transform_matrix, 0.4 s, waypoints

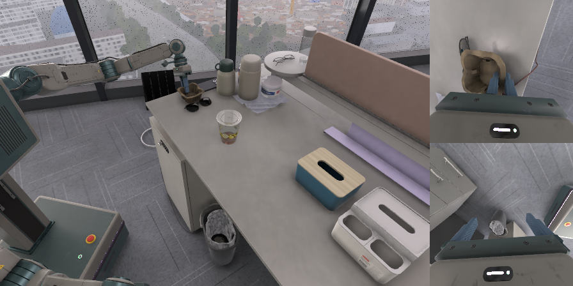R 721 -245 684, 14 20 -97, -97 -15 -17, 110. L 534 674 778, 24 -37 -90, -70 57 -43, 12. Camera 945 -404 1503, -17 70 -69, 97 23 -1
right matrix: 0.182 -0.974 0.138 0.721 -0.968 -0.153 0.200 -0.245 -0.174 -0.170 -0.970 0.684; gripper: 0.110
left matrix: -0.673 -0.700 0.239 0.534 -0.729 0.574 -0.373 0.674 0.124 -0.425 -0.897 0.778; gripper: 0.012

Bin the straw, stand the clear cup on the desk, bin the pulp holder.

right matrix: 0.182 -0.974 0.138 0.722 -0.968 -0.153 0.201 -0.245 -0.174 -0.170 -0.970 0.684
left matrix: -0.672 -0.702 0.236 0.534 -0.729 0.571 -0.376 0.661 0.129 -0.424 -0.896 0.827; gripper: 0.000
